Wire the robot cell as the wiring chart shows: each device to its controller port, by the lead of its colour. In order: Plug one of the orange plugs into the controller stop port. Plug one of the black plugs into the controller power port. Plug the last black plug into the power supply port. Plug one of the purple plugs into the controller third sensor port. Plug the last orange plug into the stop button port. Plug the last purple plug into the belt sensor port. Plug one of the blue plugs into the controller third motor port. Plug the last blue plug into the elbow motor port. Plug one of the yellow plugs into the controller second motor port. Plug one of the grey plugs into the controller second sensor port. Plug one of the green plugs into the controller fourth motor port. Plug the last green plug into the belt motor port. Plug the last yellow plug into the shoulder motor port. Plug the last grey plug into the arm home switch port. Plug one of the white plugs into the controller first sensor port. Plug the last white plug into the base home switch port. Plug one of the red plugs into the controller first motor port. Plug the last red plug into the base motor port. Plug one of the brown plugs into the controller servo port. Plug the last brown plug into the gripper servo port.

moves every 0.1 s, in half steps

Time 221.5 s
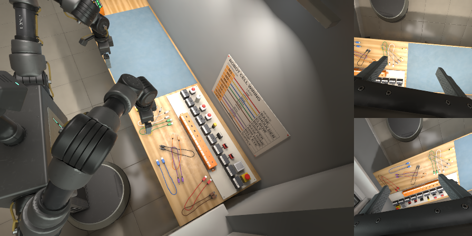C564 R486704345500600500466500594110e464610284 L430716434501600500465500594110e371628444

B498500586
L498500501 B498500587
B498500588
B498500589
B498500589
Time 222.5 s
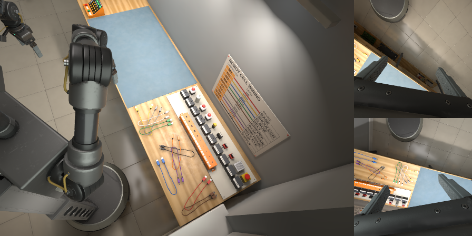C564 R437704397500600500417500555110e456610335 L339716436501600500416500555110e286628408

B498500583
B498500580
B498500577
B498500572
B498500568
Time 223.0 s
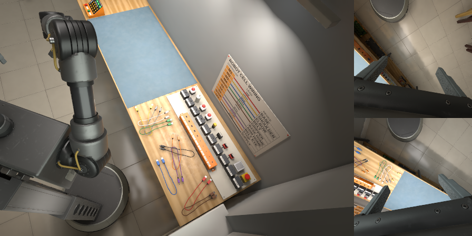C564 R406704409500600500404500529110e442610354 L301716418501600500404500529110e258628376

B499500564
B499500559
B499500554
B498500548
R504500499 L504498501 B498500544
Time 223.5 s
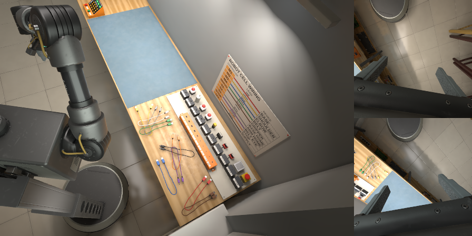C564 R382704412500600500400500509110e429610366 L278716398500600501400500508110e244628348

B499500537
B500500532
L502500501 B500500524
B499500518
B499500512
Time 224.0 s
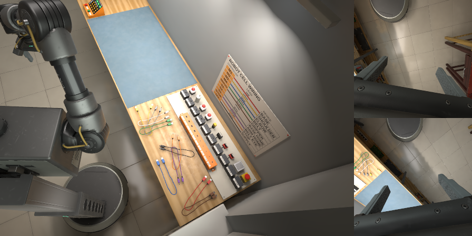C564 R370704411500600500400500498110e421609370 L268716387500600501400500498110e240628334

R504500499 L502498501
B503500497
B510500484
L503500503 B518500470
R505502511 L505502511 B526499457
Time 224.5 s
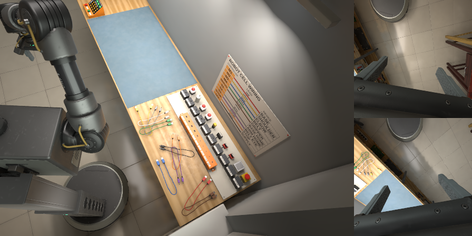C564 R373703413500600501400500501110e423609372 L270716392500600501400500501110e241628341

R506504513 B533498445
B539498436
B544497430
R506500500 L507498502 B547497425
B550496421
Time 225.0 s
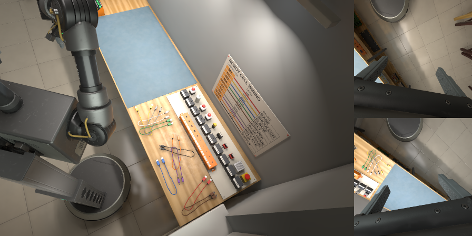C564 R399704431500600500402500521110e442609380 L294716432501600500402500521110e257628392

B550496420
B548496424
B546497428
B543497434
L498498492 B537498441
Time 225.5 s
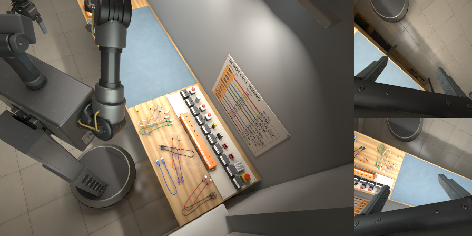C564 R439704446500600500412500547110e465609385 L338716475500600500412500547110e290628447

L496498493 B530498451
B523499464
R494498495 B516499477
R491498496 L492498494 B508499489
L490500495
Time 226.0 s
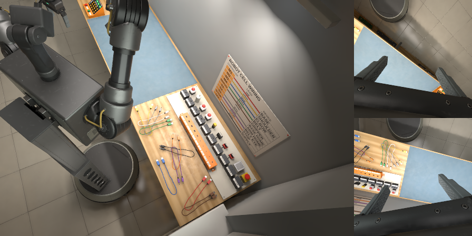C564 R460704449500600500419500559110e475609385 L364716492500600500419500559110e309628467

hold
hold
hold
hold
L505500503
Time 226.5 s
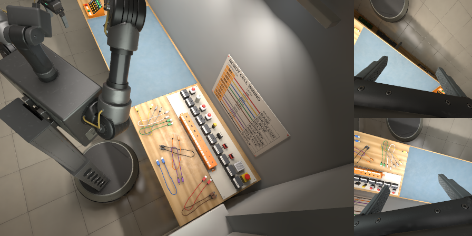C564 R459704448500600500419500559110e475609385 L363716491501600500419500559110e308628467

hold
R498498499
hold
hold
hold
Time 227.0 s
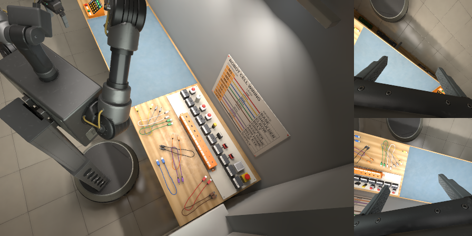C564 R459703448500600500419500559110e475609385 L363716491501600500419500559110e308628467

R506508498500506500460 B500500500
R509518495501516498460
R518534489503532497460
R525548484505548494460
R536570479507566494461
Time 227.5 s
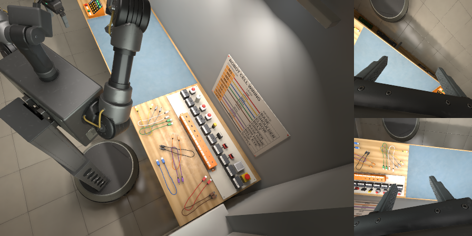C564 R462709447502600501432500573065e478611386 L363716492501600500419500559110e308628467

R545586476508578493500e566544527
R554604470511590495500
R559614468513594496500
R561620466515596496500
R558620464517594495500e573586537
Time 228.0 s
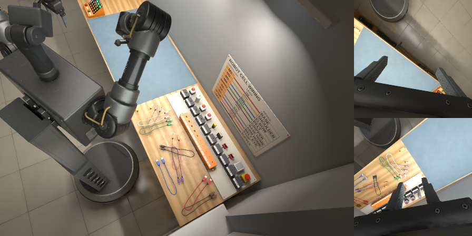C564 R473731441508600506489495599040e494624393 L363716492501600500419500559110e308628467

R556618465520594496500e572594533
R556618465520594498500e579612529
R560620464523596500500e585630521
R561620466523594500500e583640513
R562622463525594501500e576648503
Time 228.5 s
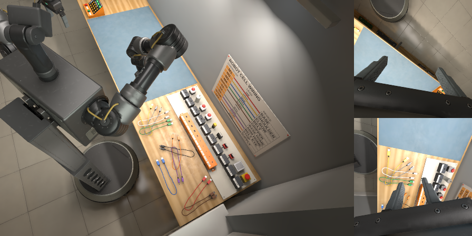C564 R488762432518598512567479571040e513652400 L363716492501600500419500559110e308628467

R561620466526594503500e566638491
R556618465528592504500e564644477
R557616467530592504500e558644469
R558620464533592505500e554648451
R561620466533592505500e544640443
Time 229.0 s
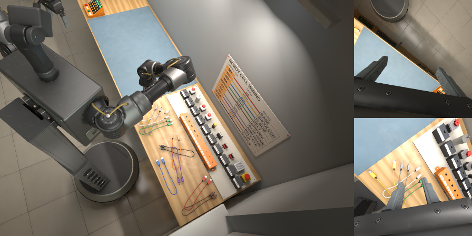C564 R502791424526595518596474499040e528686394 L363716492501600500419500559110e308628467

R561616466533590507500e536624437
R557612467536588508500e529608435
R552604470536582508500
R543594475534574509500
R534582482529560506500
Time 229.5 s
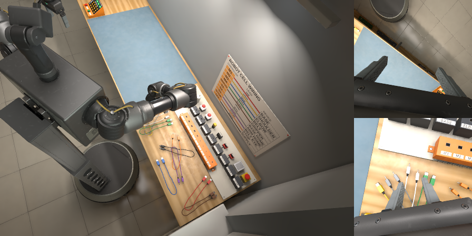C564 R514817416534591522573489432040e535712379 L363716491501600500419500559110e308628467

R527574486523546506500
R517554493516528504500
R508534500
R501514502504504501500
R501504502
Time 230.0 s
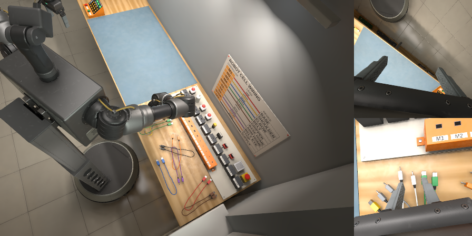C564 R518829414537590524556500417040e534722372 L363716491501600500419500559110e308628467

hold
hold
hold
R501506502498502501481
R501512504498504501500
R499518504500506500500
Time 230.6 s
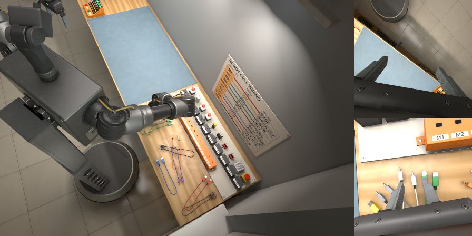C564 R519830414537590523554500416035e534723373 L363716491501600500419500559110e308628467

R499518504500506500500
R501516502
R505514503
R505518503
R505524503
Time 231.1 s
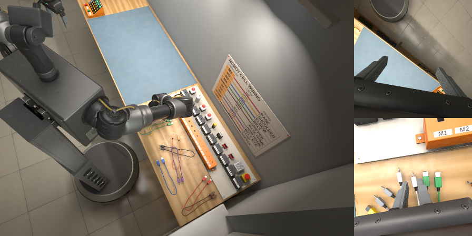C564 R519834415538590522552500415021e532725373 L363716491501600500419500559110e308628467

R505526503e491520492
R505526503e494524485
R502522501e495520489
R500518500
R500508500
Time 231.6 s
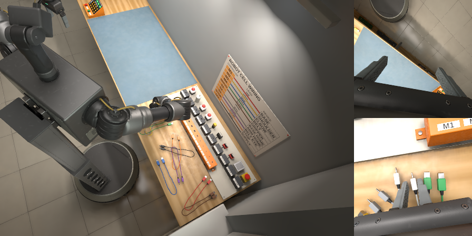C564 R520840416537590522552500415021e530730372 L363716491501600500419500559110e308628467

hold
hold
R500500500500500500479
hold
hold
hold
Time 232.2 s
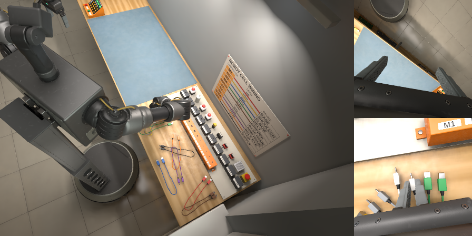C564 R520840416537590522552500415011e530730372 L363716491501600500419500559110e308628467

hold
hold
hold
hold
R500494500
R500484500
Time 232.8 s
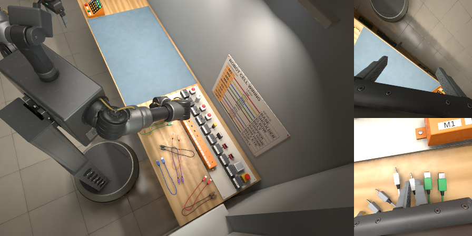C564 R520840416537590522552500415011e530730372 L363716492501600500419500559110e308628467

R499468498
R498454499
R493436498498496501500
R484422496497490503500
R470408490495482504500e526444503
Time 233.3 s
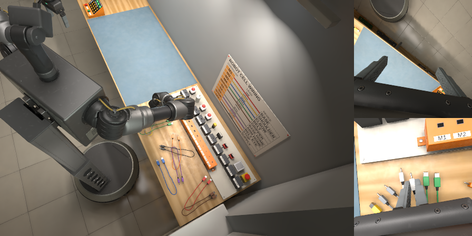C564 R518828415536590523555500416011e535723370 L363716492501600500419500559110e308628467

R454402486495474504500e522438510
R432402482493464504500
R417408480491458505500
R403420481491454505500
R392428486493452506500
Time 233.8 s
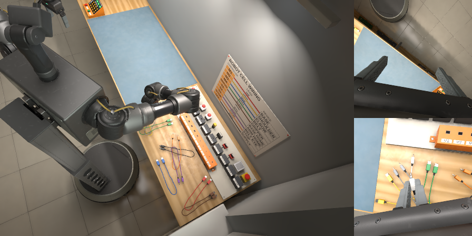C564 R502805411525593527576498435011e537711375 L363716491501600500419500559110e308628467

R381440493493450506500e457466579
R378450502495452506500e436454602
R376464517497450503500e424462603
R377478534499450502500e425482586
R388498558501450504500e440508551
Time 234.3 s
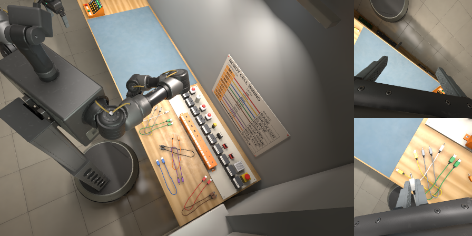C564 R477795412511594532594500467011e523703396 L363716492500600500419500559110e308628467

R402514577503452503500e462532526
R419530593506452505500e479552500
R432542597506452505500
R444554600509452504500
R448562601511454503500
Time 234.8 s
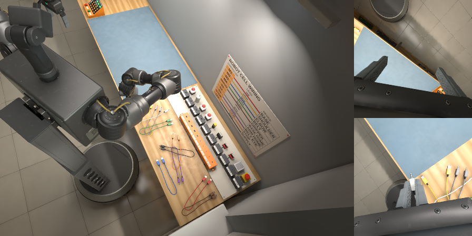C564 R456801432496594535600502506011e515713399 L363716491501600500419500559110e308628467

R451574598513456500500
R455582588511462501500
R462590576511470501500e443550512
R467594564509480502500
R474592547506488500500
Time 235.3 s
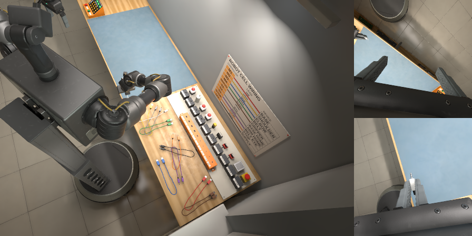C564 R444819453484591539593501537011e503725402 L363716492501600500419500559110e308628467

R482588532
R491574519
R497560511
R501542504
R502526499500500500510
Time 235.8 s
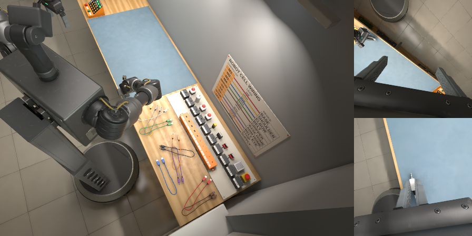C564 R441838459482590540591500541011e492736401 L363716492501600500419500559110e308628467

R502514499500500500507
hold
hold
R499498498
R499488498
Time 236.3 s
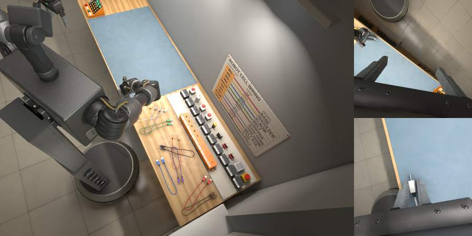C564 R441840459482590540591500541018e491737401 L363716492501600500419500559110e308628467

R502474499
R502458501
R502448501
R498448501
R500456500
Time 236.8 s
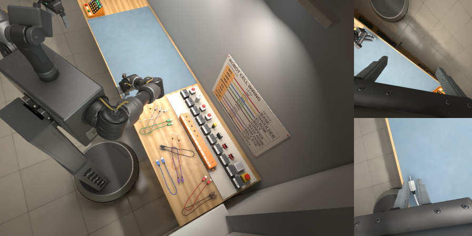C564 R441831459482590540591500541018e496731402 L363716492501600500419500559110e308628467

R499476498
hold
hold
hold
R500488500500500500522
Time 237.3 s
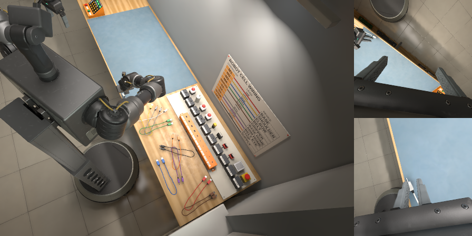C564 R441827459482590540591500541018e497729403 L363716492501600500419500559110e308628467

R504476499
R517462493500504500500
R533458484498510501500
R555470474498518501500
R575486465498526499500
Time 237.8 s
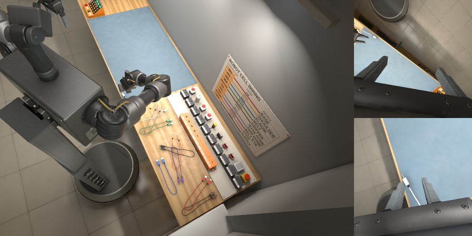C564 R448819456485590540594500533040e505724401 L363716492501600500419500559110e308628467

R600502450498532499500
R619508442496538499500e579496442
R633512434498540499500e584494430
R641512432499542498500
R642510431500542500500
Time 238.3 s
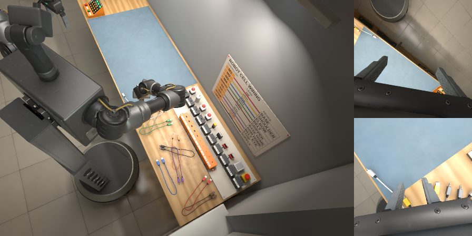C564 R478821442500591541600500502040e523723387 L363716492501600500419500559110e308628467

R637510433502540499500
R622512439502538499500
R604516449504534499500
R581522462504528499500
R561528472504522499500e515508464
